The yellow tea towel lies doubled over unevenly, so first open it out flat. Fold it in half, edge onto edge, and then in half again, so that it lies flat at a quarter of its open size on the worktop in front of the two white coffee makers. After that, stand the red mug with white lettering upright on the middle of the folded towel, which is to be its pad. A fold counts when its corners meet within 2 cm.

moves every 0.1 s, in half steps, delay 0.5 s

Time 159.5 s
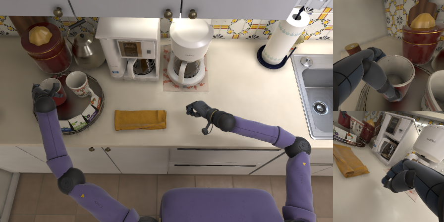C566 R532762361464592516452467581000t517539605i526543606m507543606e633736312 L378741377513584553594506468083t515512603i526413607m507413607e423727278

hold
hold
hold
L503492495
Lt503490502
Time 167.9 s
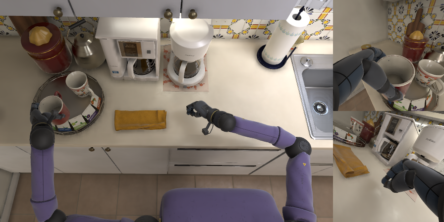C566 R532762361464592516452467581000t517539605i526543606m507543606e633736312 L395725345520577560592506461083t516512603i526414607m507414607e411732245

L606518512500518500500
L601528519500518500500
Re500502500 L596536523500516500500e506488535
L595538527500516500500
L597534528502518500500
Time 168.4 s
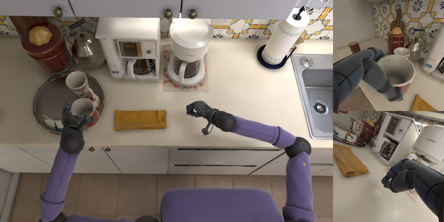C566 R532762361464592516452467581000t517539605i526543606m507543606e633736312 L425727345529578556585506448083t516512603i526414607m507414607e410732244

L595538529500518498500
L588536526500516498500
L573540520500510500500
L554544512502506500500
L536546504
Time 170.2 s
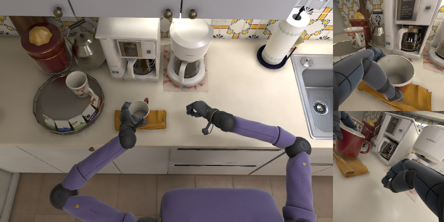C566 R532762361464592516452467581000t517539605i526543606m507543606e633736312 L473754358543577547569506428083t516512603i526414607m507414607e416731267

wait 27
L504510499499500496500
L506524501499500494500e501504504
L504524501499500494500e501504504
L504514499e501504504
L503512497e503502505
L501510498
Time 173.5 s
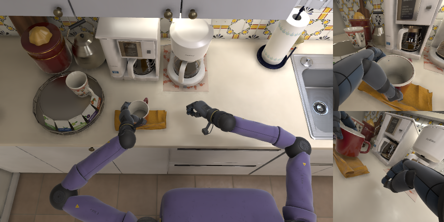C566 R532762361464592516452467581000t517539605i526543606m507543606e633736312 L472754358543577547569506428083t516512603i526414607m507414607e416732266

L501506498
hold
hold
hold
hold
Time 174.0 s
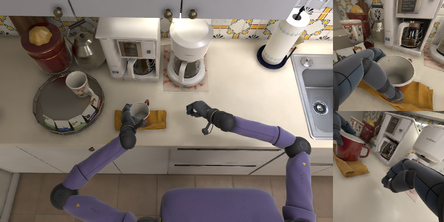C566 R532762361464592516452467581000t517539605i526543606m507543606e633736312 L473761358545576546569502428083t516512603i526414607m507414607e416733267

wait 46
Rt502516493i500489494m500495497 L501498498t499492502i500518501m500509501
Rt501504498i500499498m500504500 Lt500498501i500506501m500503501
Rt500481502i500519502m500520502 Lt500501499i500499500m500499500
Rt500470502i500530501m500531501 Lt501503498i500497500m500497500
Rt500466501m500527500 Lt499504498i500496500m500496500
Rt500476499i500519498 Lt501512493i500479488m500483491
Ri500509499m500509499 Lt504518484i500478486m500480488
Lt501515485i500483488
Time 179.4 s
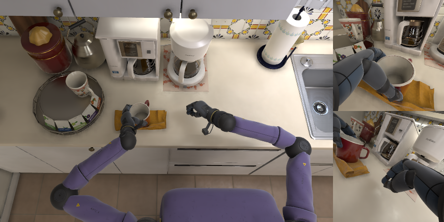C566 R532762361464592516452467581000t517539605i526545606m507545606e633736312 L473762358545576546569503428083t515513603i526413607m507413607e416733267

Lt500507492i500493494
Lt501501499
hold
hold
R503494497 L501494496
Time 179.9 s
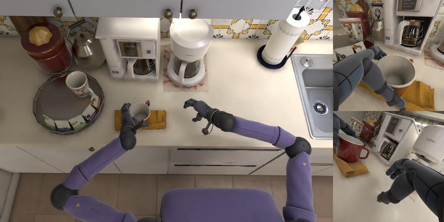C566 R532762361464592516452467581057t517504606i526576607m507576607e633736312 L473762358545576546569502428083t518526595i526393597m507393597e416733267

R514486490 L491480488
R526478481 L480464478
R531474474 L477456473
R528472471 L479456470
R531468468500502498500 L474454467
R536464463501504498500 L468450458
R540458453501504498500 L464442445
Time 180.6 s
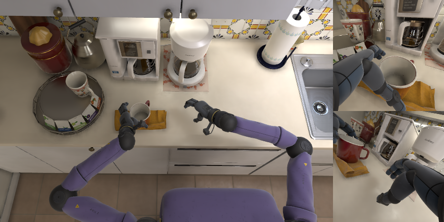C566 R534760360464592516452467581059t517503606i526578607m507578607e634735312 L471760357545576546569502428083t517529592i526390594m507390594e416733265

R543454449501504496500 L464438436
R545450448503504495500 L464434435
R543454455503504495500e538462477 L466438442
R528470471e521472485 L479462464
R510488489500502498500e505494497 L493486487
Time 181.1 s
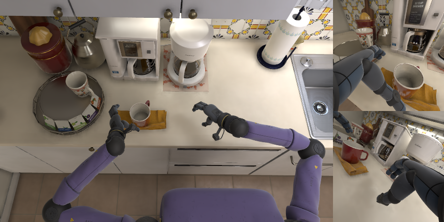C566 R542752352465592517453467582059t517503606i526578607m507578607e643732309 L463748348545576546569502428083t517529592i526390594m507390594e412732255

Re499504502
hold
L503496497
hold
R501496498 L503496497
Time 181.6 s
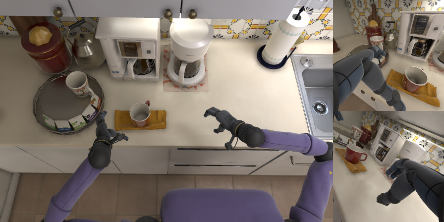C566 R552742342468593520455467583059t517503606i526578607m507578607e652724304 L455735334545576546569503428083t517529592i526390594m507390594e410734241

R501494498
L503496497
hold
hold
hold
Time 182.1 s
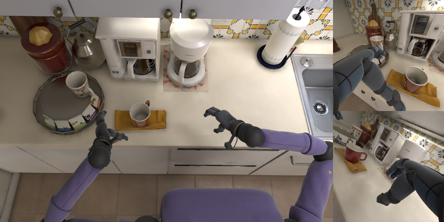C566 R552742342469593520455467583059t517503606i526578607m507578607e652724304 L455735335545576546569502428083t517529592i526390594m507390594e410734241

hold
hold
hold
hold
hold
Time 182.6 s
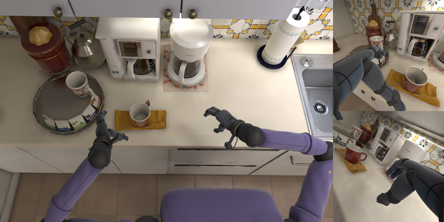C566 R551742342469593520455467583059t517503606i526578607m507578607e652723304 L455735335545576546569502428083t517529592i526390594m507390594e410734241

hold
hold
hold
hold
hold
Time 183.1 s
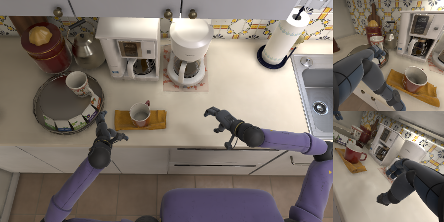C566 R551742342469593520455467583059t517503606i526578607m507578607e652724304 L455735335545576546569502428083t517529592i526390594m507390594e410734241

done
